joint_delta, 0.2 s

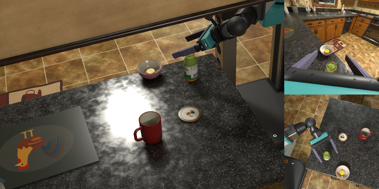R joints 45 94 38 -58 -89 -93, 290 -565 160, -57 -63 -52, -73 68 -3, 121. Torso joints 652. Camera 1823 -1026 1283, -75 13 -65, 26 96 -11

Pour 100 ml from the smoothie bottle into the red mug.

R472448490423515541500
